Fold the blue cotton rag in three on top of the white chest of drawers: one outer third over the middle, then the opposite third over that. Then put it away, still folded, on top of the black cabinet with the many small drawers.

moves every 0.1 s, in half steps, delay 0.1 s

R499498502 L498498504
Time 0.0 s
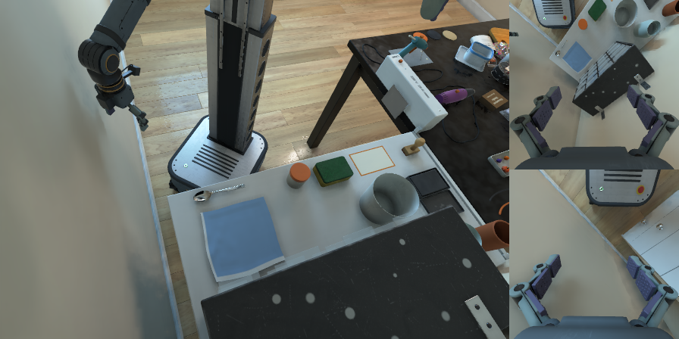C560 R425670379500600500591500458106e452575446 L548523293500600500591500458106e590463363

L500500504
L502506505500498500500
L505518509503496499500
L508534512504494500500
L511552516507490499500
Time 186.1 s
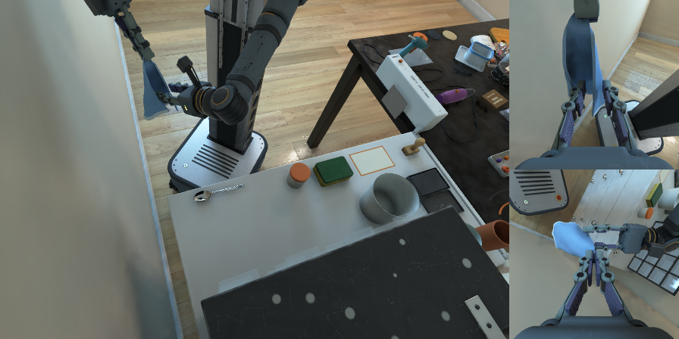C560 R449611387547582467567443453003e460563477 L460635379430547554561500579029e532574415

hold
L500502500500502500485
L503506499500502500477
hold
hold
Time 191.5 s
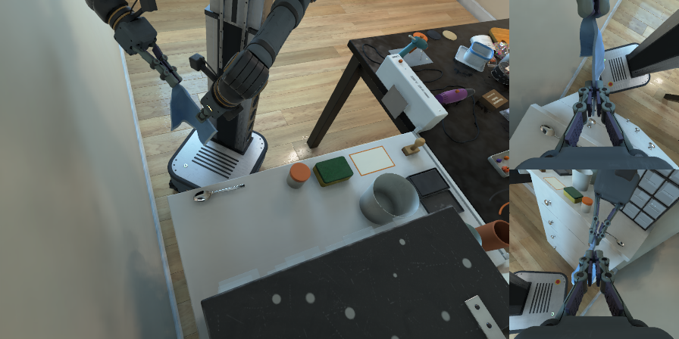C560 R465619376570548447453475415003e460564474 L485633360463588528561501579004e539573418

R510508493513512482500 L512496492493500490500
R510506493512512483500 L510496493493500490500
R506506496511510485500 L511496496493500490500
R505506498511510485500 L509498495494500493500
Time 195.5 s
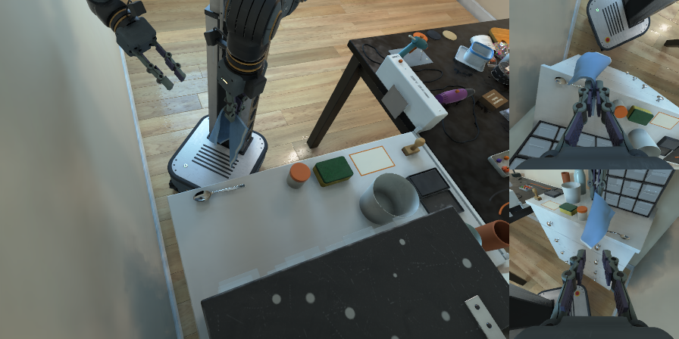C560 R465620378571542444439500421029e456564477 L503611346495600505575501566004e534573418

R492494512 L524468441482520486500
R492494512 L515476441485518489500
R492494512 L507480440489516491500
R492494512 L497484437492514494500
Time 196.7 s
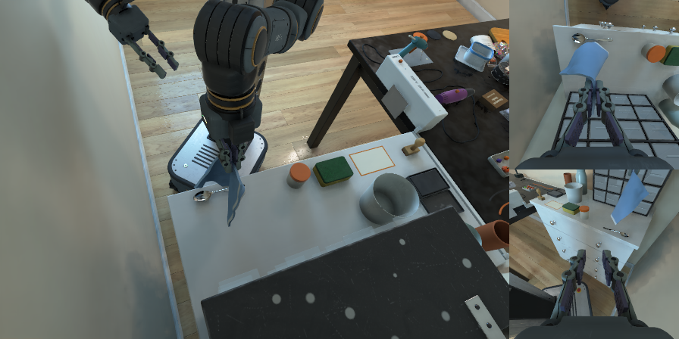C560 R460617384571542444439500421029e448561485 L502603309506599488591499541004e531576386

R494494513 L486498439497506501500
R494494513 L484498442
R493494510 L483500444497504501500
R491496509 L481502445497504501500
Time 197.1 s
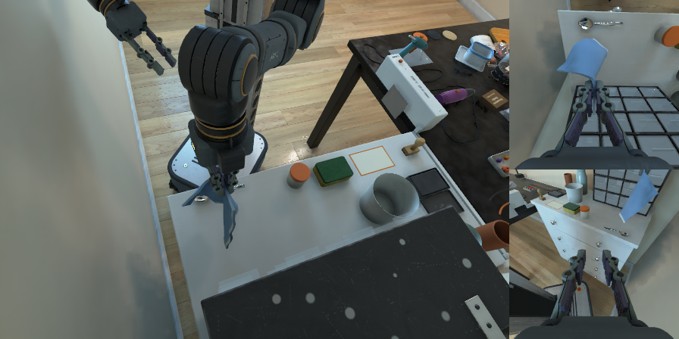C560 R458617386571542444439500421029e446560487 L499603298506599487592500538004e529574376

R493496510 L484504449497506501500
R493496510 L485504451
R495494511 L488504458500504500500
R496494509 L489502460500504500500
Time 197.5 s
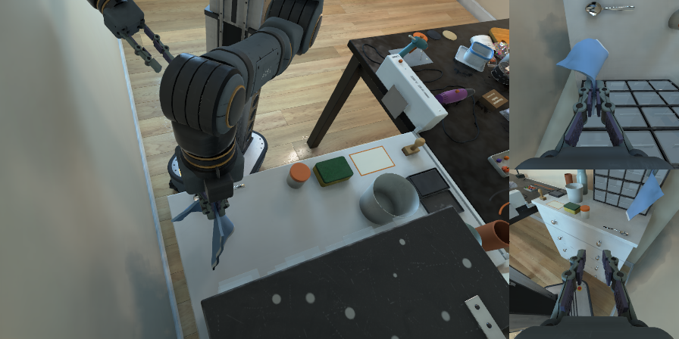C560 R457616387571542444439500421029e443559489 L496604288505599486593500536004e526571368

R497496507 L492502470
L496500485497502501500
R500498504
hold
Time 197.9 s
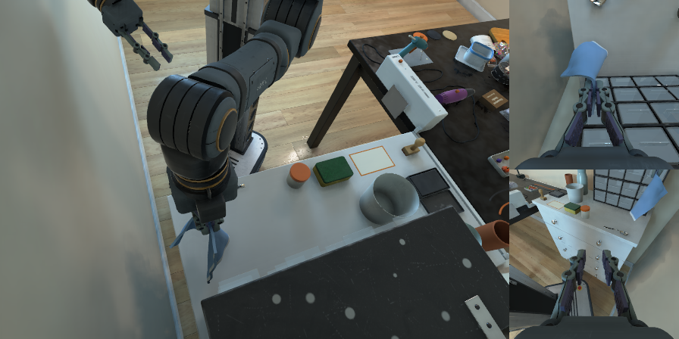C560 R456616388571542444439500421029e441558490 L495605283505599486594500534004e525568363

hold
hold
L500498500
hold
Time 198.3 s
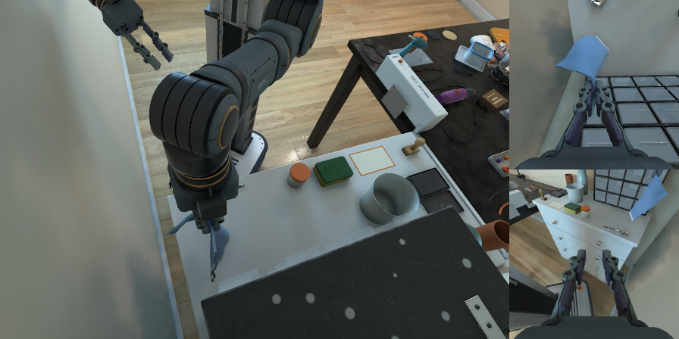C560 R456615388571542444439500421029e441558490 L495605283505599486594500534004e525568363

hold
hold
hold
hold
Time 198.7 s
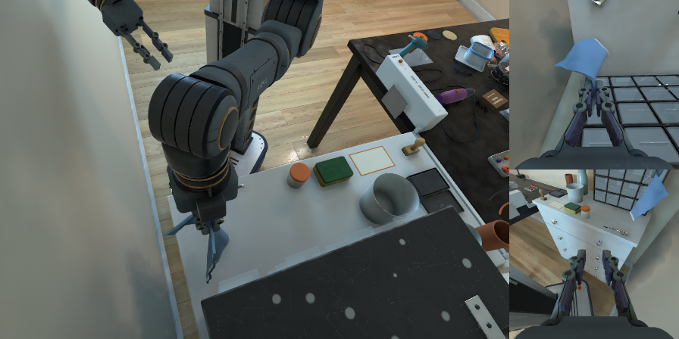C560 R456616388571542444439500421029e441558490 L495605283505599486594500534004e525568363

hold
hold
hold
hold
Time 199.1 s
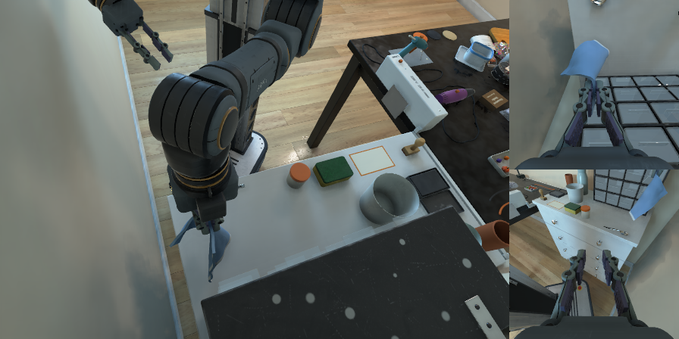C560 R456616388571542444439500421029e441558490 L495605283505599486594500534004e525568363

hold
hold
hold
hold
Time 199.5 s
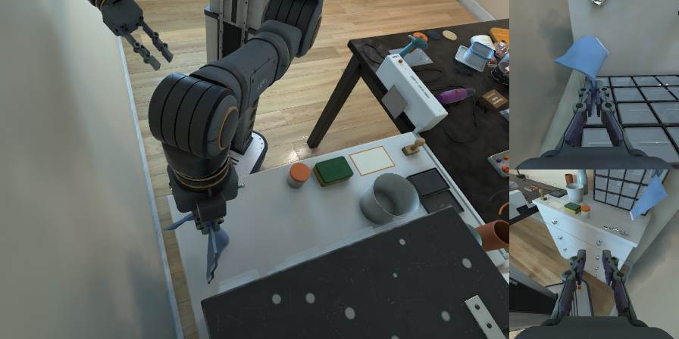C560 R456615388571542444439500421029e441558490 L495605283505599486594500534004e525568363

hold
hold
hold
hold
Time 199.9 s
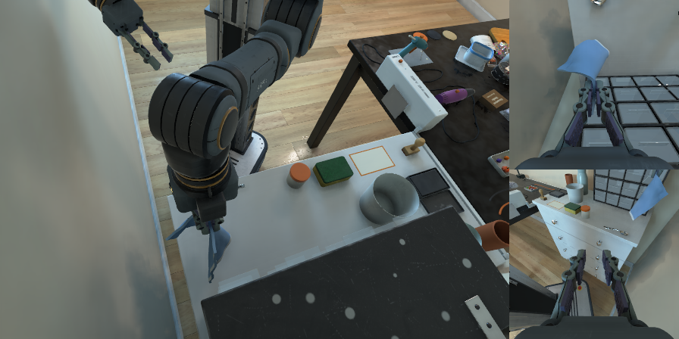C560 R456616388571542444439500421029e441558490 L495605283505599486594500534004e525568363

hold
hold
hold
hold
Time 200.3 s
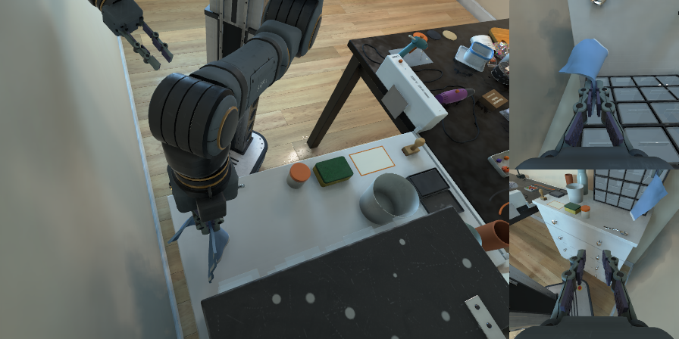C560 R456616388571542444439500421029e441558490 L495605283505599486594500534004e525568363

hold
hold
hold
hold
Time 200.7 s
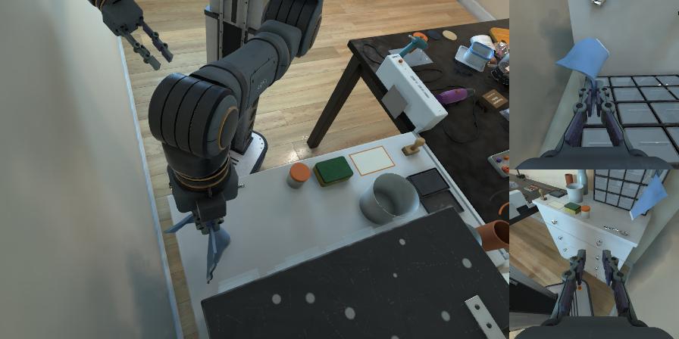C560 R456616388571542444439500421029e441558490 L495605283505599486594500534004e525568363

hold
hold
hold
hold
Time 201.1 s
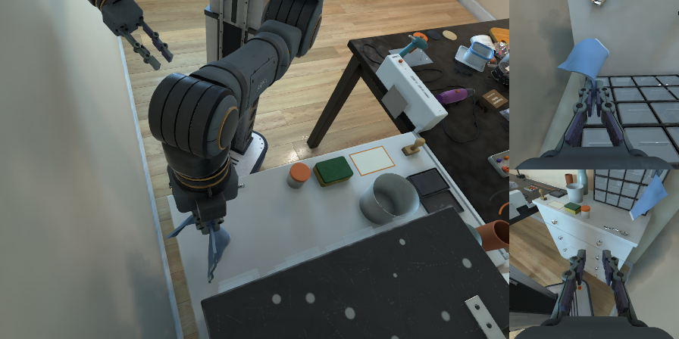C560 R456616388571542444439500421029e441558490 L495605283505599486594500534004e525568363

hold
hold
hold
hold
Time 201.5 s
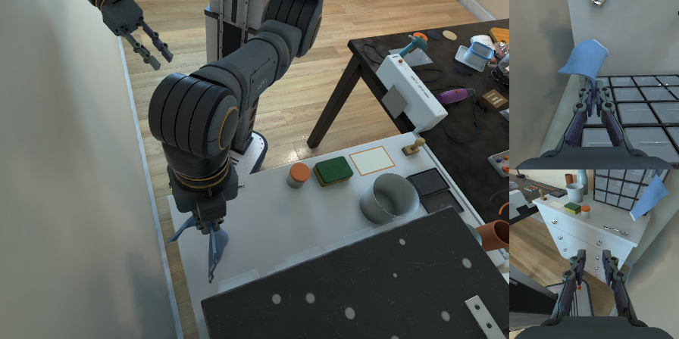C560 R456616388571542444439500421029e441558490 L495605283505599486594500534004e525568363

hold
hold
hold
hold
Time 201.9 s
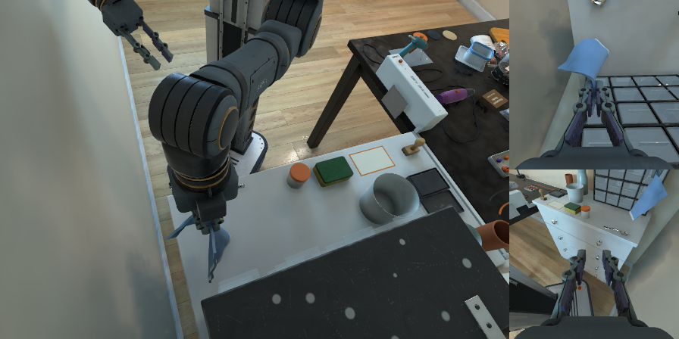C560 R456616388571542444439500421029e441558490 L495605283505599486594500534004e525568363

hold
hold
hold
hold
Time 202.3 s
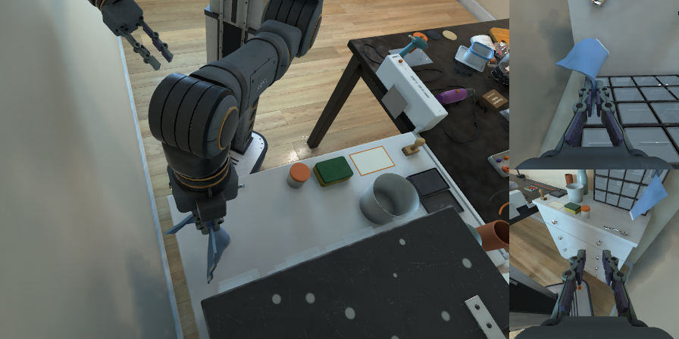C560 R456616388571542444439500421029e441558490 L495605283505599486594500534004e525568363

hold
hold
hold
hold
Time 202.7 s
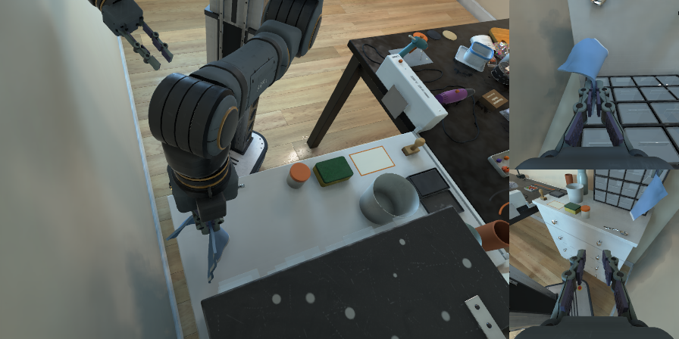C560 R456616388571542444439500421029e441558490 L495605283505599486594500534004e525568363

hold
hold
hold
hold
hold
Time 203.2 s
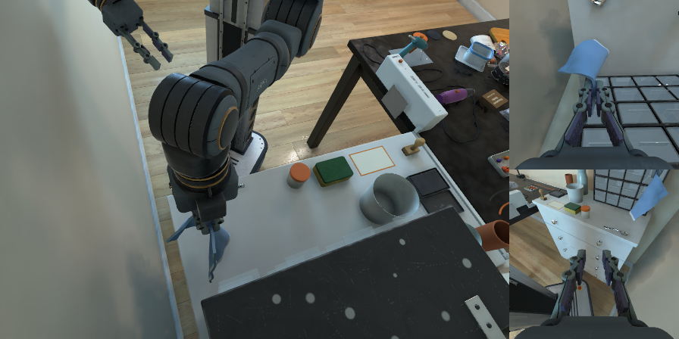C560 R456616388571542444439500421029e441558490 L495605283505599486594500534004e525568363

hold
hold
hold
hold
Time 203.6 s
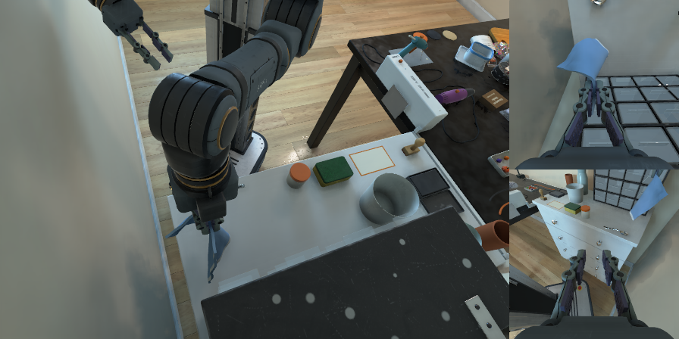C560 R456616388571542444439500421029e441558490 L495605283505599486594500534004e525568363

hold
hold
L501512503498500504500
L503528503496502509500
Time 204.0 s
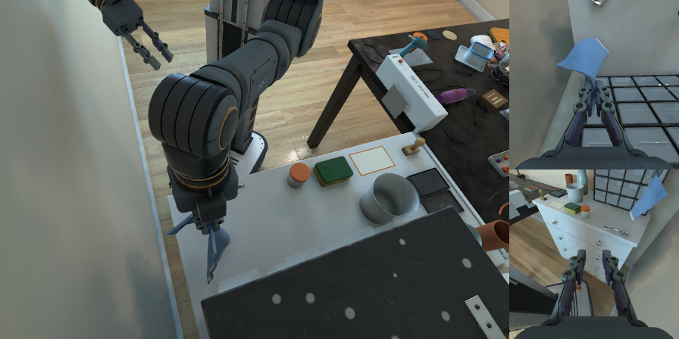C560 R456616388571542444439500421029e441558490 L495605283505599486594500534004e525568363

L506538505496502514500
L512536508494502517500
L522528510493502521500
L535526514490504522500
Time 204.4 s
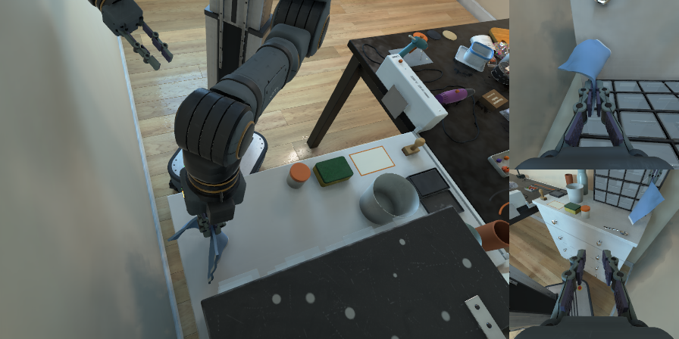C560 R456615388571542444439500421029e441558490 L496611284497599483594509533004e529570366

L549520518489504524500
L558518522489504526500
L565518522490506526500
L563522522490506526500
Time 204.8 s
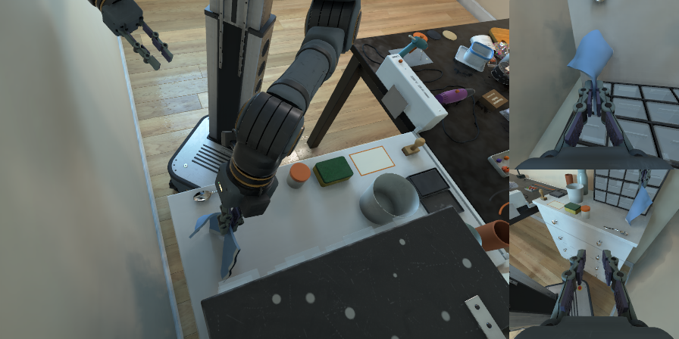C560 R456615388572542444439500421029e441558490 L504615286482596477592524530004e546572372

L559524520491504525500
L554528522492504523500
L548530519493504521500
L546532519494504519500
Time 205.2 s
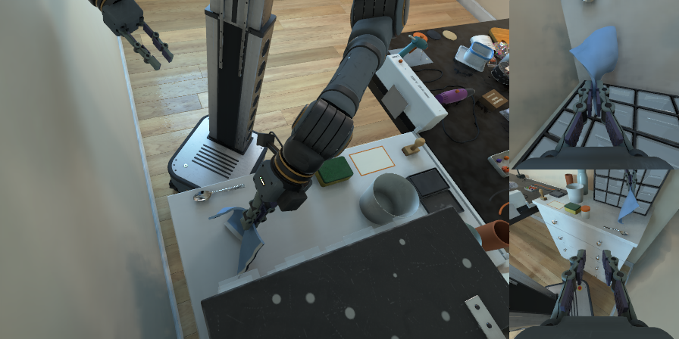C560 R456615388571542444439500421029e441558490 L515620290468591473589539525004e568566377

L544530515494502519500
L542530514494502517500
L536526512493502515500
L532524512494502513500
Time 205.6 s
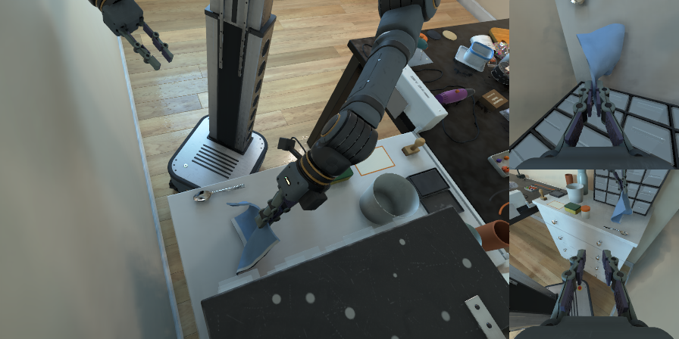C560 R456615388571542444439500421029e441558490 L522626292457585470584550522004e580559381

L520516509
hold
hold
hold
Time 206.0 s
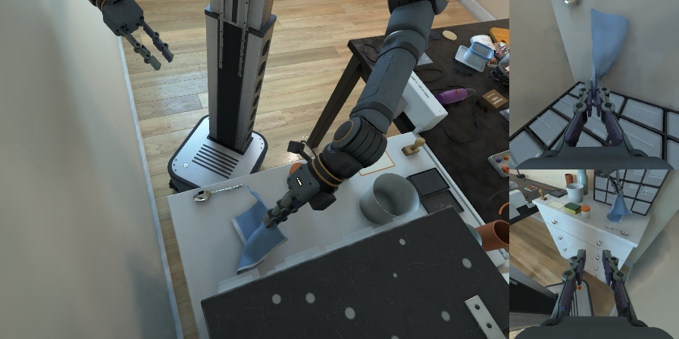C560 R457615388571542444439500421029e441558490 L526629294453583469582554520004e584557382

hold
hold
hold
L497496503
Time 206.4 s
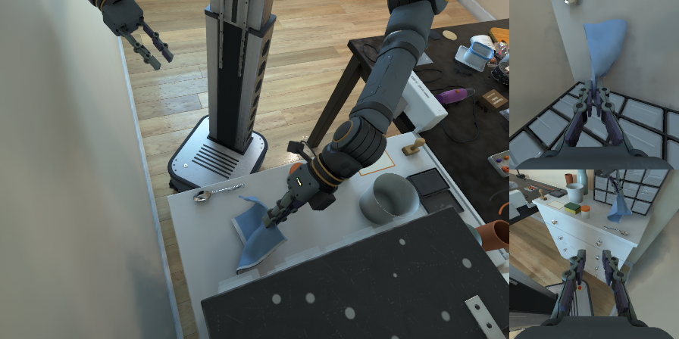C560 R457615388571542444439500421029e441558490 L526629294453583469582554521004e583557382

hold
hold
hold
hold
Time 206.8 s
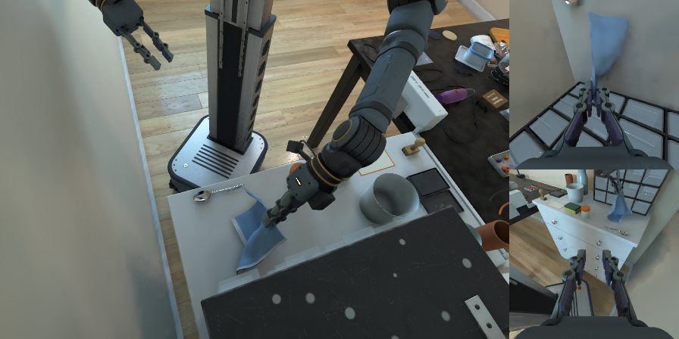C560 R457615388571542444439500421029e441558490 L525629294453583469582554521004e583557382

hold
hold
hold
hold
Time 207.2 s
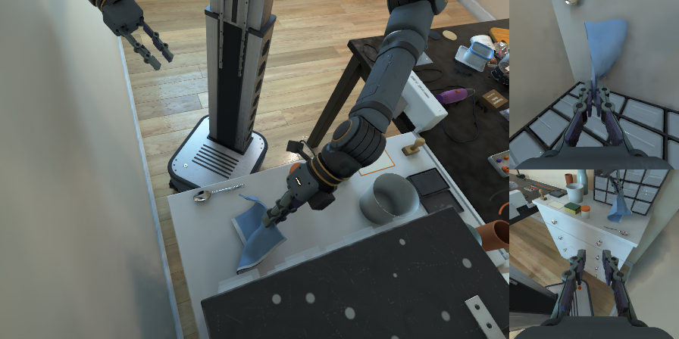C560 R457615388571542444439500421029e441558490 L525629294453583469582554521004e583557382

hold
hold
hold
hold
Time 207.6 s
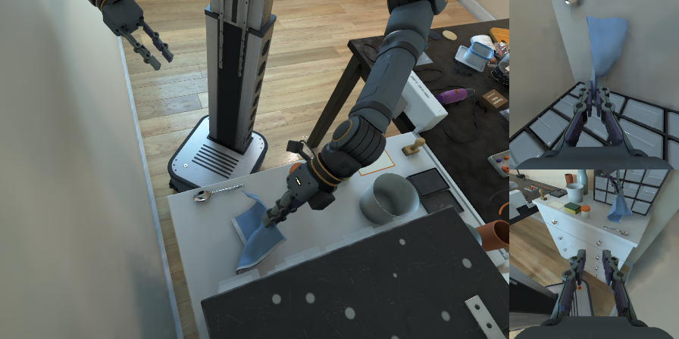C560 R457615388571542444439500421029e441558490 L525629294453583469582554521004e583557382

hold
hold
hold
hold
hold
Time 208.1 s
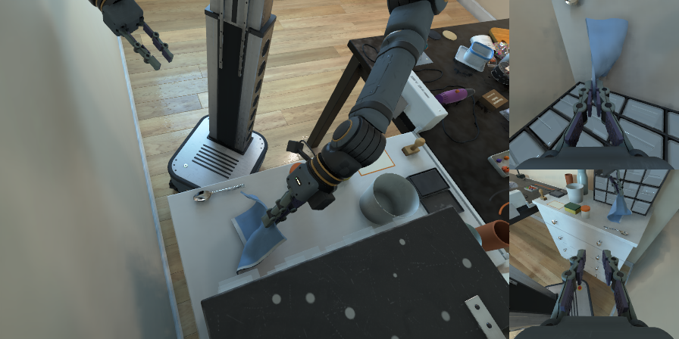C560 R457615388571542444439500421029e441558490 L525629294453583469582554521004e583557382

hold
hold
L508506506498500504500
L516516507499502506500
L526526510500502509500
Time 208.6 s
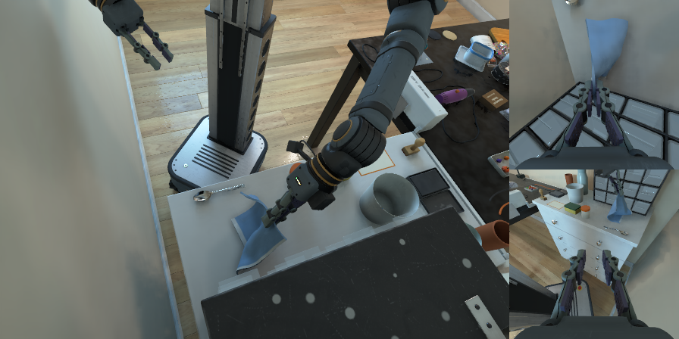C560 R456615388571542444439500421029e441558490 L526629294453582469582554520004e584557382

L528530510500502511500
L532534512500500511500
L533536515500500511500
L535536516499502513500
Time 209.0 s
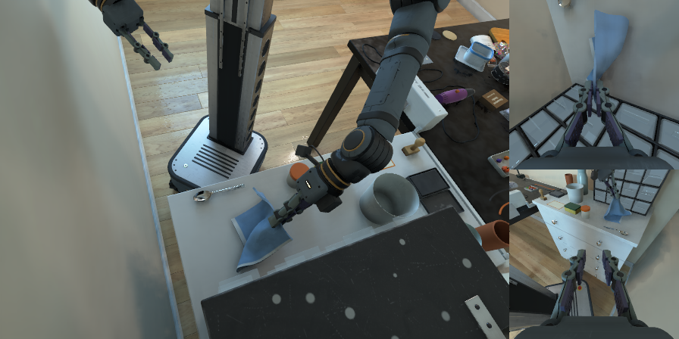C560 R457615388571542444439500421029e441558490 L531634295447579469578559519004e584556383

L537538516499502513500
L537538515499502513500
L535540514502500510500
L534540511502500510500
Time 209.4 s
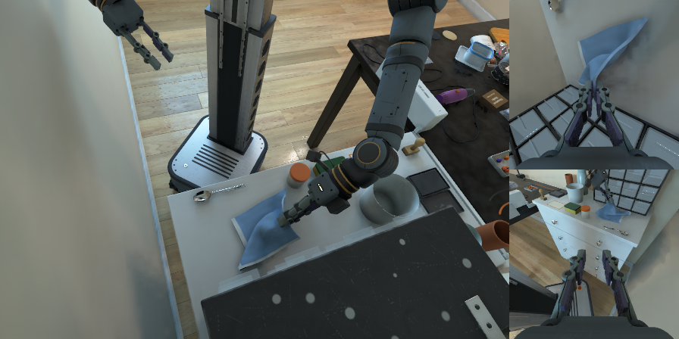C560 R457615388571542444439500421029e441558490 L537641298441575469573565518004e584557384

L534538511503500508500
L533532510503500508500
L532528512503500508500
L530522511504500506500
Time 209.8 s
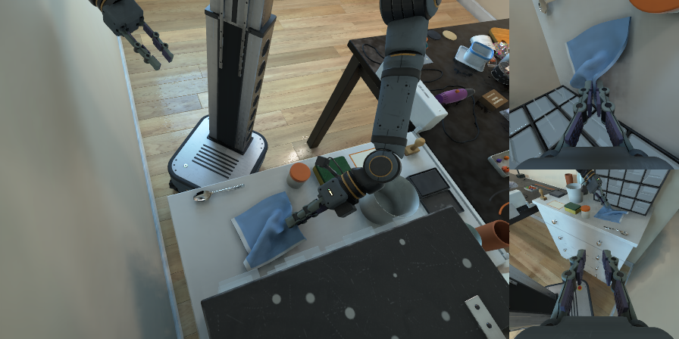C560 R457615388571542444439500421029e441558490 L544649299437572471569569519004e580559381

L526518510502500505500
L516510507
hold
hold
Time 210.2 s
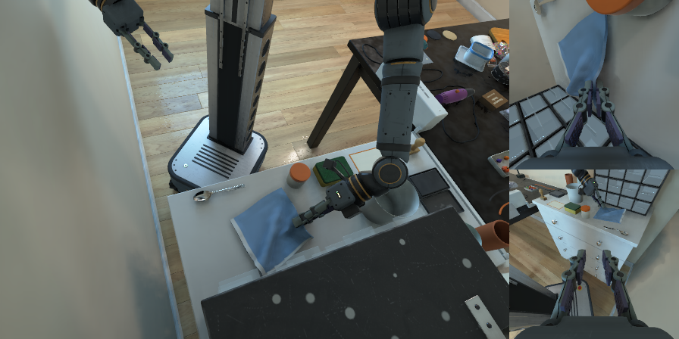C560 R457615388571542444439500421029e441558490 L548652301434569472566572520004e578560379

hold
hold
L503498499
L506500496
L509500495499502497500
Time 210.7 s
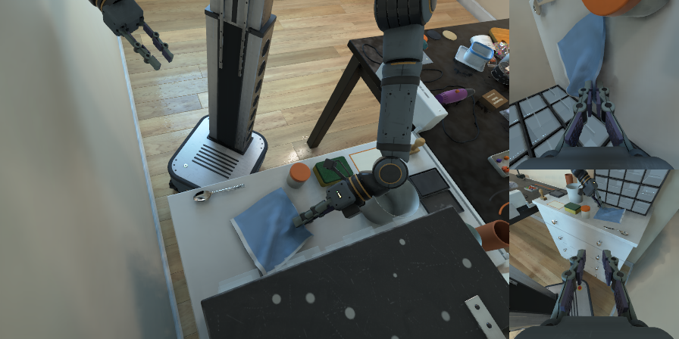C560 R457615388571542444439500421029e441558490 L549653301434570472567572521004e578560378

L511500494
L513500495
L513498495499500497500
L511498494
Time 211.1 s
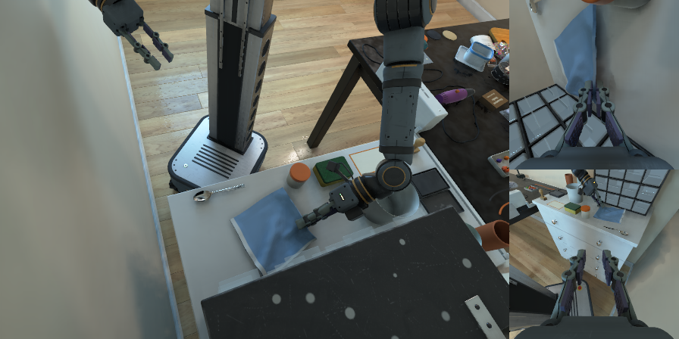C560 R457615388571542444439500421029e441558490 L551653300434570472568571520004e577560376

L512498492
L511498494499500497500
L511498496
L506498496
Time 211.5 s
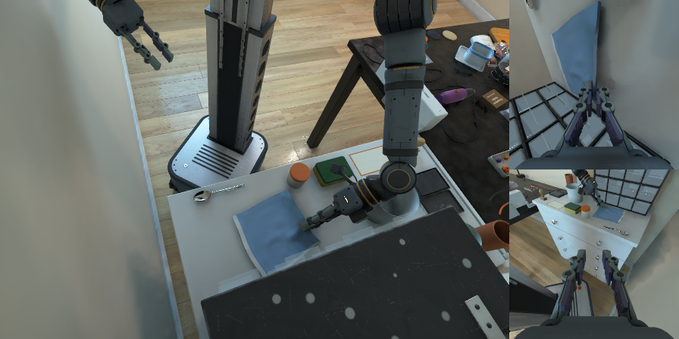C560 R457615388571542444439500421029e441558490 L553653298435571472568570520004e576560375

L503498499
hold
hold
hold
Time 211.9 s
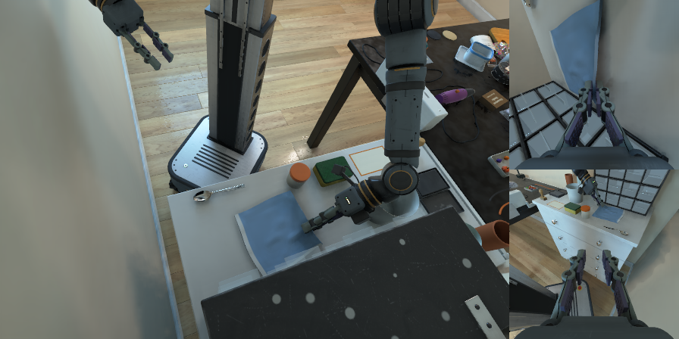C560 R457615388571542444439500421029e441558490 L554653298436571472569570519004e576560374

L493482501499496497500
L486470498500494496500
L481466498504496486500
L480474500508496477500
L481482498510496467500
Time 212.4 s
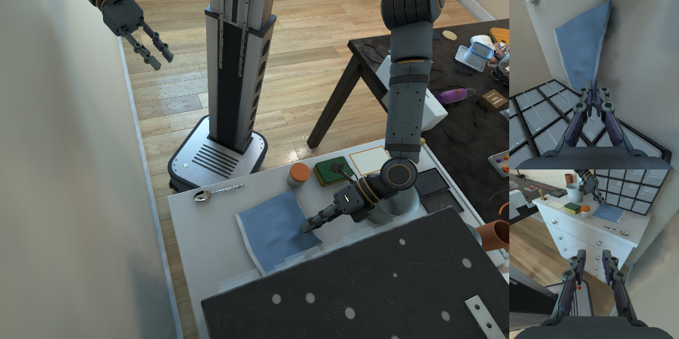C560 R457615388571542444439500421029e441558490 L552650297439574471571567522004e581558378

L481486498512496464500
L482488496514496460500
L482490496515496461500
L480490495514496458500
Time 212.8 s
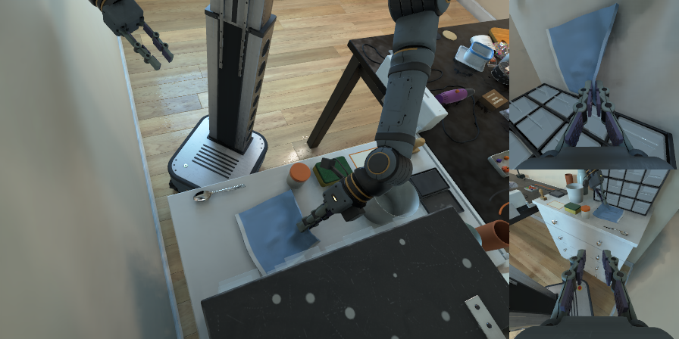C560 R457615388571542444439500421029e441558490 L549647297457587476583549528004e583557380

L480492495514494458500
L481492494514494458500
L482494496514494458500
L482494496515496461500
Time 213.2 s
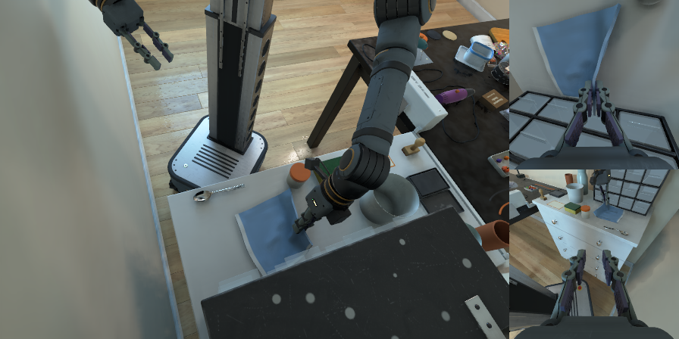C560 R457615388571542444439500421029e441558490 L545646295484597484592521534004e573563378

L482496496514496465500
L483498494512496468500
L484500497510496472500
L488500501508498482500
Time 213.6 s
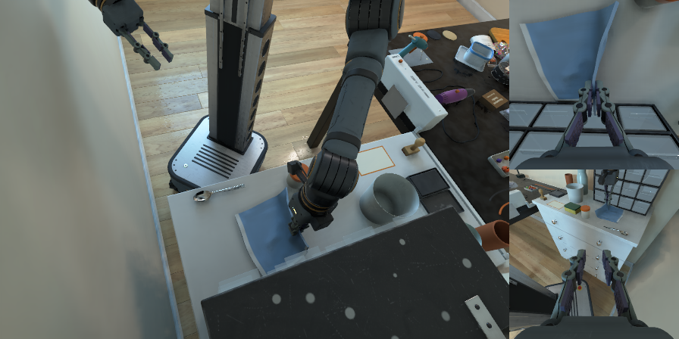C560 R456615388571542444439500421029e441558490 L543645294503600491593500537004e564567375

hold
hold
L501498503
hold
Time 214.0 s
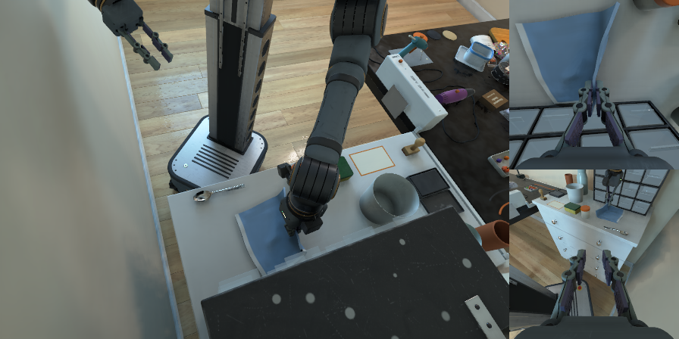C560 R456616388571542444439500421029e441558490 L541646294512599495592491538004e558569373

hold
hold
R499500502
R499502502
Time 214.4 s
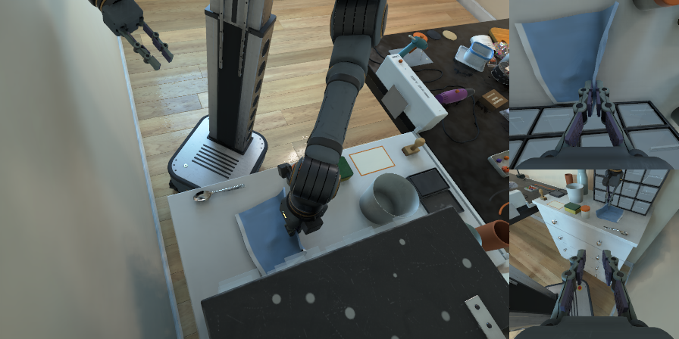C560 R456616388571542444439500421029e441558490 L541646294511599495592491538004e558569373

R501508503e500510500 L501496503e505508502
R501516503e500518500 Le508516501
R501522503e500526500 Le512524503
R499528502e500530500 Le513526501
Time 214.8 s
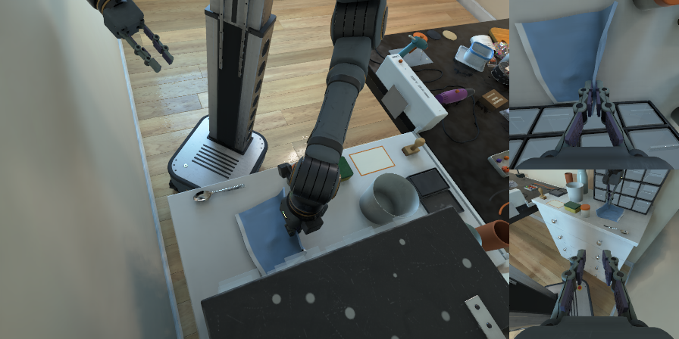C560 R456618388571542444439500421029e441560490 L542646294511599494592491538004e559570373

R499534502e500536500 Le515530500
R499540502e500542500 L499496502e518534499
R501544503e499546502 Le521538498
R501546503e499548502 Le521540498
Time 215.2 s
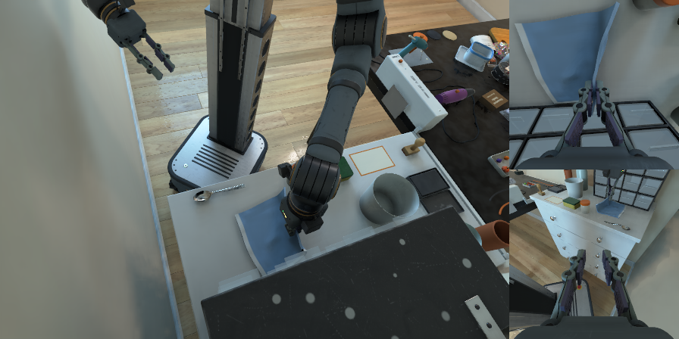C560 R456624388571542444439500421029e441566490 L542645294511599494592492538004e562575373

R501548503e499550502 Le521540496
R499548502e499550502 Le520540494
R499550502e499550502 Le520538494
R499548502e499548502 Le519536493
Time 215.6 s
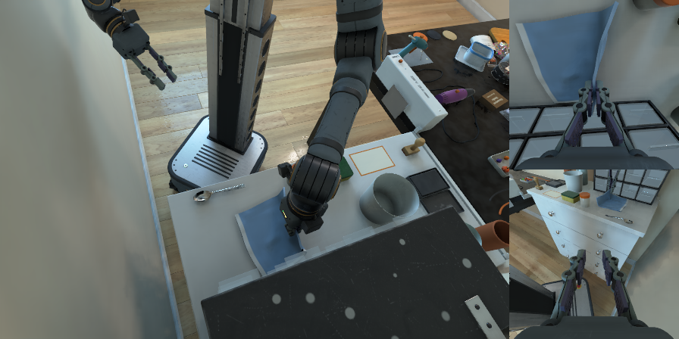C560 R457633388571542444439500421029e441575490 L542645294511599494592492538004e566582372

R499546502e500546500 Le517534492
R499542502e499542502 Le517532492
R501536503e499538502 L501500503e514528493
R501532503e499532502 L501500503e512524492
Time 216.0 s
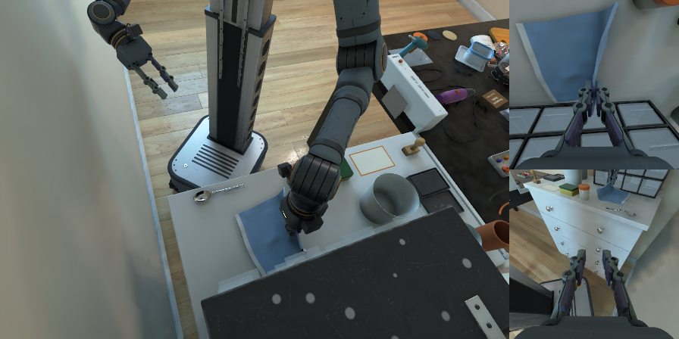C560 R456643388571542444439500421029e441585490 L542645294512599494592491538004e570590371

R501526503e500526500 Le509520495
R499520502
R499512502e500512500 Le503510497
hold
